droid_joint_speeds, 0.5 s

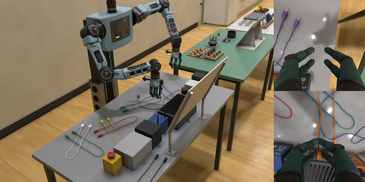R joints 29 14 -52 91 30 -98 -50, 424 -48 123, 1 1 -100, -19 98 1, 0, tips 19 -7 130, 19 2 130, -19 11 130, -19 -11 130. L joints -30 100 -18 116 74 -43 -56, 298 419 122, 0 0 -100, 0 100 0, 24, tips 19 20 131, 19 -20 131, -19 -21 131, -19 21 131. Torso joints 863. Base. Camera 1320 -1342 1051, -55 67 -49, 79 61 -6

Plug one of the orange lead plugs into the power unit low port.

[-0.06, 0.82, 0.25, 0.72, 0.56, -0.09, 0.12, 1.00, 0.000, 0.000, 0.000, 0.000, 0.000, 0.000, 0.000, 0.000, 0.000, 0.000, 0.000, 0.000, 0.00, 0.00, 0.00, 0.00, 0.00, 0.00, 0.00, 0.78, 0.000, 0.000, 0.000, 0.000, 0.000, 0.000, 0.000, 0.000, 0.000, 0.000, 0.000, 0.000, -0.001, 0.000, 0.000, 0.000]
